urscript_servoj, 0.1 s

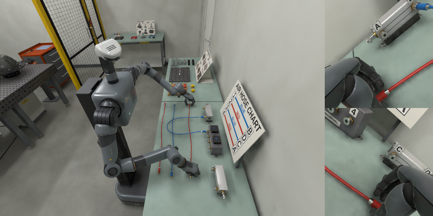R joints -5 27 -23 106 4 -58 33, 513 -244 16, 0 0 -100, 100 -3 0, 23, tips 17 27 123, 25 67 124, 6 66 124, -13 40 67. L joints 8 77 -48 94 36 -20 48, 516 462 16, 1 0 -100, -100 1 -1, 28, tips 16 -25 124, 26 -69 125, 6 -68 125, -13 -40 66. Torso joints 788. Base. Camera 458 -773 1012, -13 76 -64, 99 11 -8
servoj([-0.0797, 0.4712, -0.4023, 1.8452, 0.0651, -1.0136, 0.5782]) # right
rq_move(194) # right
set_thumb([0.017, 0.027, 0.123]) # right
set_index([0.025, 0.067, 0.124]) # right
set_middle([0.006, 0.066, 0.124]) # right
set_ring([-0.013, 0.040, 0.067]) # right
servoj([0.1376, 1.3388, -0.8303, 1.6332, 0.6293, -0.3486, 0.8304]) # left
rq_move(182) # left
set_thumb([0.016, -0.025, 0.124]) # left
set_index([0.026, -0.069, 0.125]) # left
set_middle([0.006, -0.068, 0.125]) # left
set_ring([-0.013, -0.040, 0.066]) # left
set_torso([0.788])
set_base([0.000, 0.000, 0.0000])

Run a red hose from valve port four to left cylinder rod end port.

servoj([-0.0783, 0.4703, -0.4030, 1.8406, 0.0653, -1.0113, 0.5782]) # right
rq_move(207) # right
set_thumb([0.017, 0.030, 0.123]) # right
set_index([0.025, 0.064, 0.124]) # right
set_middle([0.006, 0.062, 0.124]) # right
servoj([0.1379, 1.3338, -0.8310, 1.6284, 0.6271, -0.3478, 0.8303]) # left
rq_move(198) # left
set_thumb([0.017, -0.029, 0.124]) # left
set_index([0.026, -0.065, 0.125]) # left
set_middle([0.006, -0.064, 0.125]) # left
set_base([0.000, 0.000, -0.0001])
